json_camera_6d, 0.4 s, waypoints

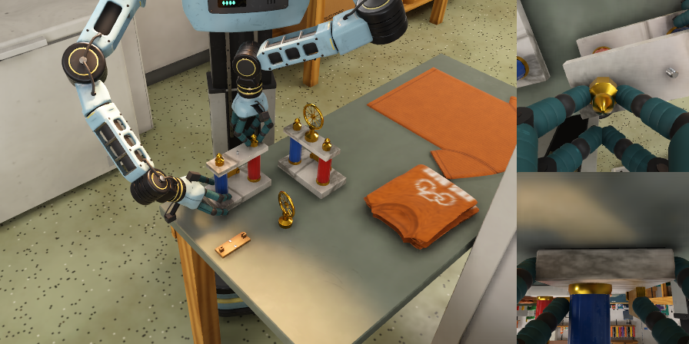R -112 59 1354, 60 12 79, -64 -51 57, 91, tips 19 -52 131, 19 55 130, -19 33 132, -19 -36 132. L -20 -93 1337, 0 74 68, -90 29 -31, 15, tips 19 16 130, 19 -15 130, -19 -5 130, -19 4 130. Base. Camera 985, 0 -74 -67
{"right": {"position": [-0.112, 0.059, 1.354], "rotation": [-0.471, 0.850, 0.235, -0.643, -0.514, 0.567], "gripper": 0.091, "thumb": [0.019, -0.052, 0.131], "index": [0.019, 0.055, 0.130], "middle": [-0.019, 0.033, 0.132], "ring": [-0.019, -0.036, 0.132]}, "left": {"position": [-0.020, -0.093, 1.337], "rotation": [0.429, 0.609, -0.667, -0.903, 0.292, -0.314], "gripper": 0.015, "thumb": [0.019, 0.016, 0.130], "index": [0.019, -0.015, 0.130], "middle": [-0.019, -0.005, 0.130], "ring": [-0.019, 0.004, 0.130]}, "base": [0.000, 0.000, 0.000]}

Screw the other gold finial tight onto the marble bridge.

{"right": {"position": [-0.112, 0.059, 1.354], "rotation": [-0.471, 0.850, 0.235, -0.644, -0.514, 0.567], "gripper": 0.076, "thumb": [0.019, -0.046, 0.132], "index": [0.019, 0.044, 0.132], "middle": [-0.019, 0.046, 0.132], "ring": [-0.019, -0.045, 0.132]}, "left": {"position": [-0.012, -0.095, 1.337], "rotation": [0.070, 0.669, -0.740, -0.998, 0.049, -0.050], "gripper": 0.000, "thumb": [0.019, -0.004, 0.122], "index": [0.019, 0.012, 0.115], "middle": [-0.019, 0.021, 0.112], "ring": [-0.019, -0.023, 0.112]}, "base": [0.000, 0.000, 0.000]}
